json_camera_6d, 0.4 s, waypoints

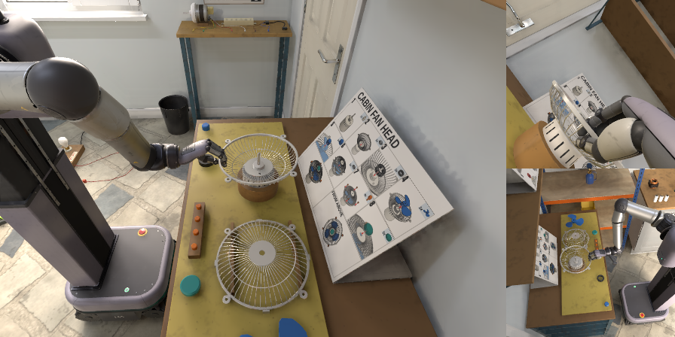R -85 -22 762, 74 43 52, 66 -64 -39, 0, tips 12 34 104, 18 45 104, 3 41 105, -11 43 102. Base. Camera 630, 1 -72 -69
{"arm": {"position": [-0.085, -0.022, 0.762], "rotation": [-0.163, -0.632, 0.757, 0.658, -0.642, -0.394], "gripper": 0.000, "thumb": [0.012, 0.034, 0.104], "index": [0.018, 0.045, 0.104], "middle": [0.003, 0.041, 0.105], "ring": [-0.011, 0.043, 0.102]}, "base": [0.000, 0.000, 0.000]}

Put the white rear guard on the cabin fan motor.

{"arm": {"position": [-0.084, -0.025, 0.759], "rotation": [-0.147, -0.666, 0.731, 0.702, -0.591, -0.398], "gripper": 0.000, "thumb": [0.008, 0.059, 0.090], "index": [0.016, 0.026, 0.095], "middle": [0.004, 0.034, 0.101], "ring": [-0.010, 0.040, 0.101]}, "base": [0.000, 0.000, 0.000]}
